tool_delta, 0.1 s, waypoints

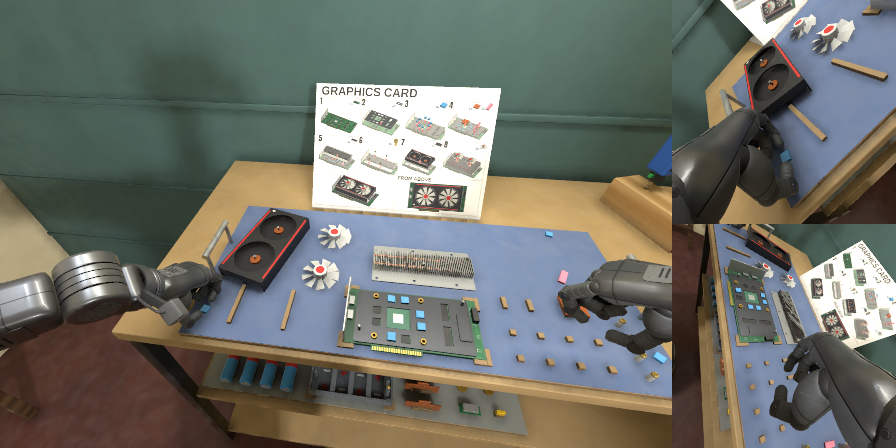R 341 394 212, 0 100 0, -66 0 75, 10, tips 18 29 106, 18 64 107, 6 43 74, -10 41 66, -21 39 60. L -255 508 322, 1 100 0, -38 0 -93, 12, tips 17 -28 107, 17 -66 108, 6 -43 75, -10 -40 66, -21 -39 60. Base. Camera 516, -1 68 74, 100 2 0

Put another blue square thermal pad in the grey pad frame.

R500500499500500499500t501500500i500500500m500500499l500500500 L500500503500500500499t500500500i500500500m500500500r500500500l501500500 B500500500
